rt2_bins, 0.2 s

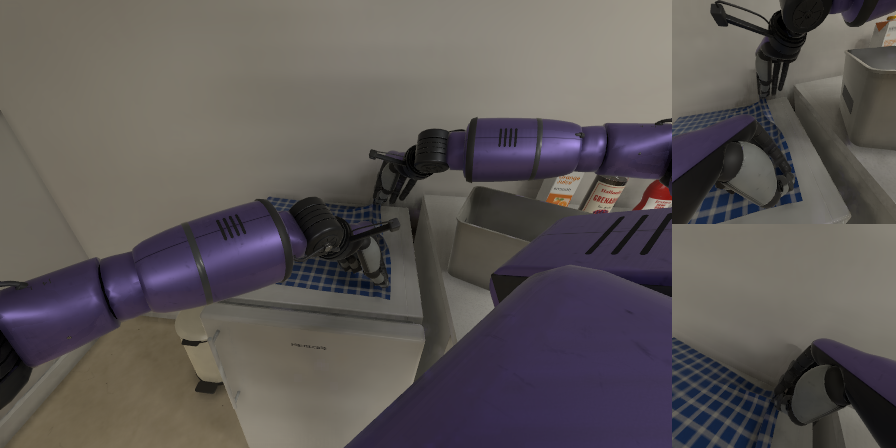R 750 -733 88, 32 7 -95, 69 -70 18, 0, tips 26 78 214, 36 99 219, 7 97 218, -22 95 213, -49 99 191. L 511 -515 24, -33 -32 -89, -76 65 5, 0, tips 28 -73 212, 29 -97 215, 12 -76 119, -17 -71 106, -37 -70 96. Head -38 34. Camera 130 -55 604, 65 -51 -57, -61 -79 1

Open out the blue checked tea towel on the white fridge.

0 128 128 128 128 128 128 254 128 128 128 128 128 128 128 128 128 128 128 128 128 128 128 128 128 128 128 128 128 231 127 138 131 127 121 130 128 128 133 128 128 132 128 129 131 128 128
